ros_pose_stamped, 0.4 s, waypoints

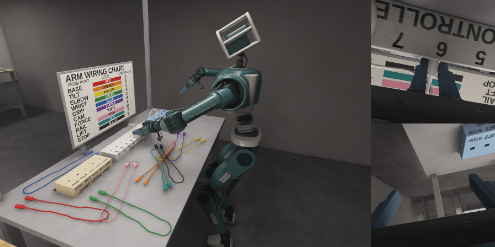R 461 -345 206, 64 0 -76, 0 100 0, 110. L 583 224 64, 92 -2 -38, 2 100 0, 17. Base. Camera -38 1204 598, 27 -88 -39, -95 -31 3
right_pose: {position: {x: 0.4607, y: -0.3455, z: 0.2064}, orientation: {x: 0.001, y: 0.939, z: 0.001, w: 0.343}}
right_gripper: {position: 0.1100}
left_pose: {position: {x: 0.5830, y: 0.2236, z: 0.0638}, orientation: {x: 0.009, y: 0.832, z: -0.004, w: 0.555}}
left_gripper: {position: 0.0172}
base: {forward: 0.0000, left: 0.0000, turn_left: 0.000}

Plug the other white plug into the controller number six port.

right_pose: {position: {x: 0.4615, y: -0.3451, z: 0.2065}, orientation: {x: 0.000, y: 0.940, z: 0.001, w: 0.342}}
left_pose: {position: {x: 0.5818, y: 0.2247, z: 0.0591}, orientation: {x: 0.010, y: 0.837, z: -0.004, w: 0.548}}
left_gripper: {position: 0.0299}
